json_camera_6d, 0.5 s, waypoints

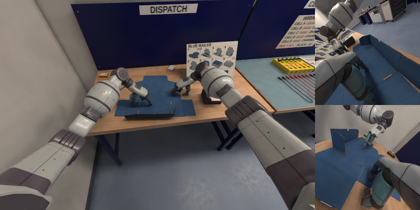R 169 -76 983, -9 65 76, -100 -5 -7, 21, tips 24 29 134, 25 87 135, 8 54 93. L -109 -12 904, 1 65 76, -100 -2 3, 76, tips 21 9 153, 22 -121 155, 9 -54 93. Base. Camera 695, 0 -65 -76
{"right": {"position": [0.169, -0.076, 0.983], "rotation": [0.009, 0.758, -0.652, -0.996, -0.050, -0.072], "gripper": 0.021, "thumb": [0.024, 0.029, 0.134], "index": [0.025, 0.087, 0.135], "middle": [0.008, 0.054, 0.093]}, "left": {"position": [-0.109, -0.012, 0.904], "rotation": [-0.039, 0.763, -0.645, -0.999, -0.024, 0.032], "gripper": 0.076, "thumb": [0.021, 0.009, 0.153], "index": [0.022, -0.121, 0.155], "middle": [0.009, -0.054, 0.093]}, "base": [0.000, 0.000, 0.000]}

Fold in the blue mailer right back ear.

{"right": {"position": [0.154, -0.072, 0.988], "rotation": [0.009, 0.756, -0.654, -0.996, -0.049, -0.071], "gripper": 0.021, "thumb": [0.024, 0.029, 0.134], "index": [0.026, 0.087, 0.135], "middle": [0.008, 0.054, 0.093]}, "left": {"position": [-0.110, 0.004, 0.917], "rotation": [-0.056, 0.755, -0.653, -0.998, -0.043, 0.037], "gripper": 0.061, "thumb": [0.020, -0.009, 0.156], "index": [0.026, -0.107, 0.158], "middle": [0.009, -0.054, 0.093]}, "base": [0.000, 0.000, 0.000]}
